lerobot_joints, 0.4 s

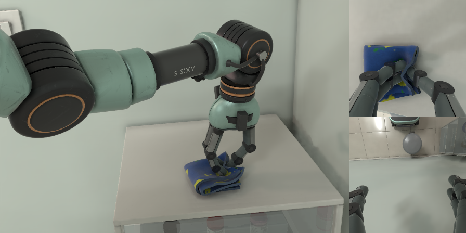R joints 106 -24 7 7 -112 -65, 623 18 1287, 0 0 -100, 0 100 0, 126, tips 0 -75 146, 12 74 147, -12 74 147. L joints 36 45 47 -156 92 -20, 477 672 908, -9 16 -98, 98 16 -6, 2, tips 0 7 147, 12 -10 148, -12 -14 147. Torso joints 770. Camera 366 27 1277, 3 93 -38, 100 -6 -7
{"right_j1.pos": 106.2, "right_j2.pos": -23.5, "right_j3.pos": 7.5, "right_j4.pos": 6.9, "right_j5.pos": -112.3, "right_j6.pos": -64.7, "right_grip.pos": 100, "right_thumb_x.pos": 0.0, "right_thumb_y.pos": -74.9, "right_thumb_z.pos": 145.6, "right_index_x.pos": 11.5, "right_index_y.pos": 73.6, "right_index_z.pos": 146.7, "right_middle_x.pos": -11.5, "right_middle_y.pos": 73.6, "right_middle_z.pos": 146.7, "left_j1.pos": 35.8, "left_j2.pos": 45.0, "left_j3.pos": 46.9, "left_j4.pos": -155.8, "left_j5.pos": 91.9, "left_j6.pos": -20.4, "left_grip.pos": 2, "left_thumb_x.pos": 0.0, "left_thumb_y.pos": 7.4, "left_thumb_z.pos": 147.3, "left_index_x.pos": 11.5, "left_index_y.pos": -10.2, "left_index_z.pos": 148.1, "left_middle_x.pos": -11.5, "left_middle_y.pos": -13.6, "left_middle_z.pos": 147.4, "t1.pos": 770.3}

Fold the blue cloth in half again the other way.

{"right_j1.pos": 106.2, "right_j2.pos": -23.5, "right_j3.pos": 7.5, "right_j4.pos": 6.9, "right_j5.pos": -112.3, "right_j6.pos": -64.7, "right_grip.pos": 100, "right_thumb_x.pos": 0.0, "right_thumb_y.pos": -74.9, "right_thumb_z.pos": 145.6, "right_index_x.pos": 11.5, "right_index_y.pos": 73.6, "right_index_z.pos": 146.8, "right_middle_x.pos": -11.5, "right_middle_y.pos": 73.6, "right_middle_z.pos": 146.8, "left_j1.pos": 34.5, "left_j2.pos": 45.9, "left_j3.pos": 49.5, "left_j4.pos": -154.4, "left_j5.pos": 93.2, "left_j6.pos": -19.6, "left_grip.pos": 0, "left_thumb_x.pos": 0.0, "left_thumb_y.pos": -2.9, "left_thumb_z.pos": 142.5, "left_index_x.pos": 11.5, "left_index_y.pos": -3.6, "left_index_z.pos": 145.2, "left_middle_x.pos": -11.5, "left_middle_y.pos": -7.9, "left_middle_z.pos": 145.8, "t1.pos": 770.1}
